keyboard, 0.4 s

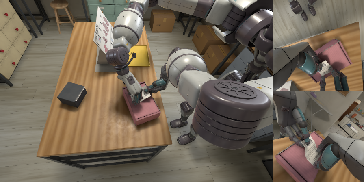R 21 659 409, -1 100 0, 58 1 -81, 40, tips 21 27 153, 30 88 154, 6 88 154. L 104 646 442, -85 41 -33, -38 -91 -15, 0, tips 22 -48 153, 30 -63 155, 6 -63 154. Base. Camera 1574, 5 83 56, 100 -6 0

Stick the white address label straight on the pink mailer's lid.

R> x1 thumb 1 1 0 middle 0 1 1 L> d2 r4 w2 thumb 0 10 3 index 1 -9 2 middle 0 -5 2
